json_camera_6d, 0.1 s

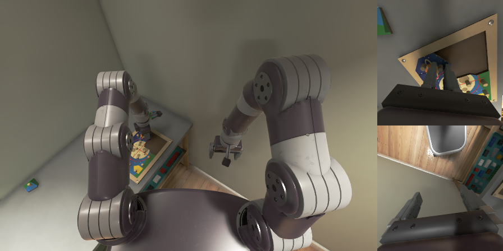R 146 126 734, 0 56 83, -100 -5 3, 94. L -228 53 944, -6 58 81, 38 77 -52, 21. Base. Camera 1601, 0 -56 -83
{"right": {"position": [0.146, 0.126, 0.734], "rotation": [-0.059, 0.826, -0.560, -0.998, -0.049, 0.033], "gripper": 0.094}, "left": {"position": [-0.228, 0.053, 0.944], "rotation": [0.923, -0.280, 0.264, 0.381, 0.767, -0.517], "gripper": 0.021}, "base": [0.000, 0.000, 0.000]}

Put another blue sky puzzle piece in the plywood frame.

{"right": {"position": [0.146, 0.127, 0.733], "rotation": [-0.059, 0.827, -0.559, -0.998, -0.049, 0.033], "gripper": 0.094}, "left": {"position": [-0.228, 0.053, 0.943], "rotation": [0.923, -0.281, 0.264, 0.381, 0.768, -0.515], "gripper": 0.026}, "base": [0.000, 0.000, 0.000]}
